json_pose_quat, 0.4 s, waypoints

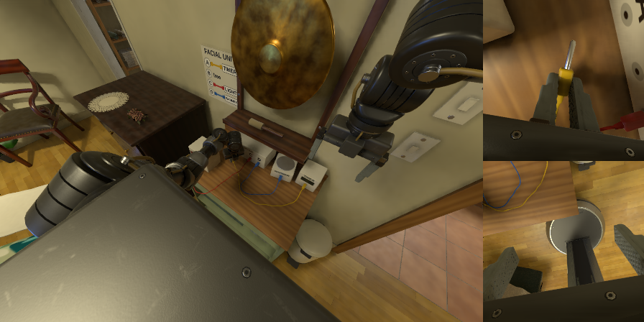R 457 9 467, 0 0 -100, 0 -100 0, 110. L 559 460 45, 12 19 -97, 85 -53 0, 14. Base. Camera 110 47 798, 49 38 -78, 61 -79 0
{"right": {"position": [0.457, 0.009, 0.467], "rotation": [0.000, 1.000, 0.000, 0.000], "gripper": 0.110}, "left": {"position": [0.559, 0.460, 0.045], "rotation": [0.056, -0.868, -0.482, -0.099], "gripper": 0.014}, "base": [0.000, 0.000, 0.000]}

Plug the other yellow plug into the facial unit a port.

{"left": {"position": [0.567, 0.457, 0.047], "rotation": [0.039, -0.930, -0.351, -0.105], "gripper": 0.000}}
